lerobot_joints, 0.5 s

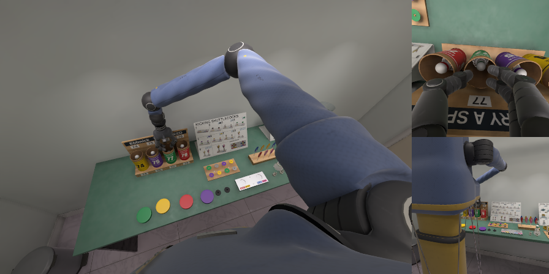R joints 93 12 -116 91 -65 1 79, 754 52 200, 1 0 -100, -1 100 0, 29, tips 0 -27 177, 15 25 179, -15 24 178. Torso joints 903. Base. Camera 134 -27 937, 63 -20 -75, -30 -95 0
{"j1.pos": 92.8, "j2.pos": 11.9, "j3.pos": -115.5, "j4.pos": 91.4, "j5.pos": -64.8, "j6.pos": 1.3, "j7.pos": 79.1, "grip.pos": 19, "thumb_x.pos": 0.0, "thumb_y.pos": -27.3, "thumb_z.pos": 176.9, "index_x.pos": 15.2, "index_y.pos": 24.7, "index_z.pos": 178.7, "middle_x.pos": -15.2, "middle_y.pos": 24.2, "middle_z.pos": 178.4, "t1.pos": 903.4, "forward.pos": 0.0, "left.pos": 0.0, "turn_left.pos": 0.0}

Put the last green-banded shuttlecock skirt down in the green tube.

{"j1.pos": 95.0, "j2.pos": 13.4, "j3.pos": -115.3, "j4.pos": 94.2, "j5.pos": -65.4, "j6.pos": 2.2, "j7.pos": 80.0, "grip.pos": 19, "thumb_x.pos": 0.0, "thumb_y.pos": -26.6, "thumb_z.pos": 177.1, "index_x.pos": 15.2, "index_y.pos": 25.3, "index_z.pos": 178.7, "middle_x.pos": -15.2, "middle_y.pos": 25.0, "middle_z.pos": 178.3, "t1.pos": 905.3, "forward.pos": 0.0, "left.pos": 0.0, "turn_left.pos": 0.0}
